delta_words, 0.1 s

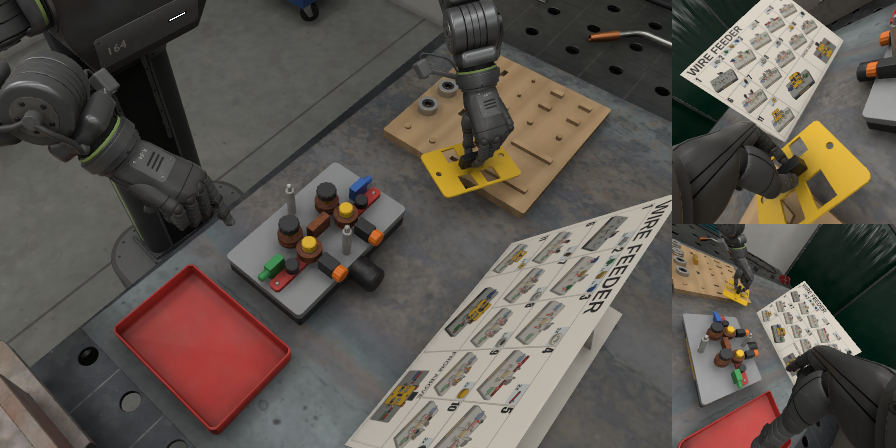R -175 535 393, 0 100 0, 98 0 -19, 60, tips 13 -11 103, 13 88 104, 5 37 62, -9 34 56, -18 32 50. L 219 679 610, -1 100 0, -38 0 92, 3, tips 12 -29 105, 13 -50 105, 6 -38 52, -9 -35 47, -18 -35 43. Base. Camera 778, 0 82 58, 100 0 0

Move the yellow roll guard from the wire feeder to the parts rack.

R right 0 close 1t500500500i500501500m500500500r500500500l500500500 L right 48 down 13 away 21 ccw 12 close 3t501488496i502512496m500500500r500500500l500500500 B500500500
